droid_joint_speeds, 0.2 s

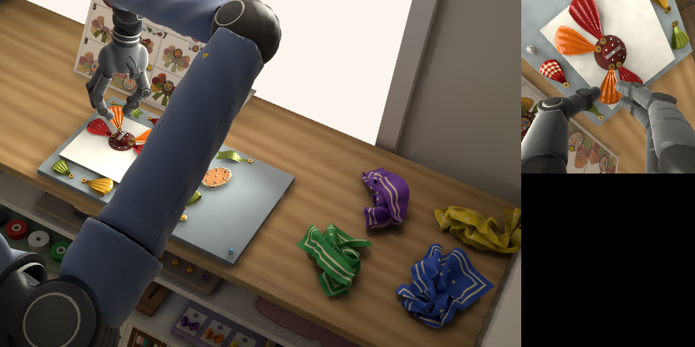R joints 115 4 -115 87 -68 38 33, 735 139 66, -21 3 -98, -74 65 17, 27, tips 0 -24 176, 15 21 177, -15 31 178. Torso joints 554. Camera -436 -730 1416, 63 27 -73, 47 -88 8

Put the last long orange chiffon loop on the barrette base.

[-0.01, 0.03, 0.01, 0.05, 0.05, -0.07, -0.01, 0.92, 0.000, 0.000, 0.000, 0.000, 0.000, 0.000, 0.000, 0.000, 0.000, 0.000]
